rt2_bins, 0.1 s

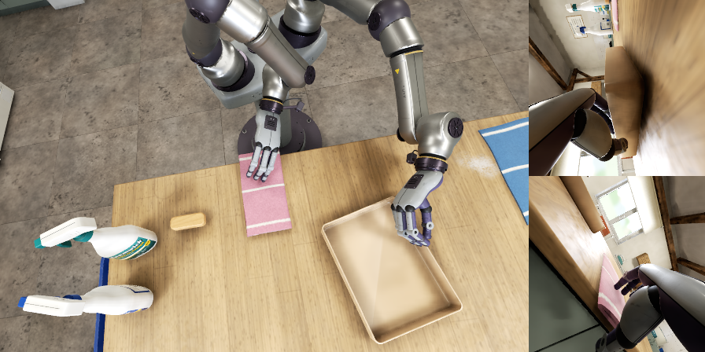R 417 -283 889, 11 -61 -78, 81 -41 43, 90, tips 17 -2 137, 27 105 138, 5 104 138, -17 105 134. L 814 -91 930, 85 -25 -46, 17 96 -21, 16, tips 17 -34 137, 24 -67 138, 5 -67 138, -13 -65 134. Camera 738 -372 1619, -36 10 -93, 56 82 -13

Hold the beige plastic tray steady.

0 127 129 126 122 113 129 66 128 128 128 127 124 128 128 125 128 128 126 128 128 128 128 128 128 128 236 128 128 128 128 131 128 128 129 128 128 129 128
